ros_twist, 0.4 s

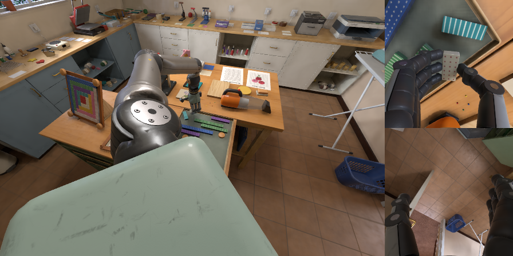R 390 -358 443, 0 0 -100, 0 100 0, 126, tips 0 -75 145, 23 74 147, 0 74 147, -23 74 147. L 392 673 67, 0 -3 -100, 4 100 -3, 21, tips 0 21 144, 23 -17 146, 0 -17 146, -23 -18 146. Base. Head 64 52. Camera 84 68 728, 27 55 -79, 90 -44 0

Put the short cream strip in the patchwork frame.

right_twist: {linear: {x: 0.001, y: 0.001, z: 0.000}, angular: {x: 0.00, y: 0.00, z: 0.00}}
right_gripper: {position: 0.126}
right_thumb: {thumb_x: 0.000, thumb_y: 0.000, thumb_z: 0.000}
right_index: {index_x: 0.000, index_y: 0.000, index_z: 0.000}
right_middle: {middle_x: 0.000, middle_y: 0.000, middle_z: 0.000}
right_ring: {ring_x: 0.000, ring_y: 0.000, ring_z: 0.000}
left_twist: {linear: {x: -0.034, y: -0.001, z: 0.002}, angular: {x: -0.02, y: 0.00, z: 0.08}}
left_gripper: {position: 0.007}
left_thumb: {thumb_x: 0.000, thumb_y: 0.000, thumb_z: 0.000}
left_index: {index_x: 0.000, index_y: 0.000, index_z: 0.000}
left_middle: {middle_x: 0.000, middle_y: 0.000, middle_z: 0.000}
left_ring: {ring_x: 0.000, ring_y: 0.000, ring_z: 0.000}
cmd_vel: {linear: {x: 0.000, y: 0.000}, angular: {z: 0.000}}
head: {pan: 0.00, tilt: 0.00}
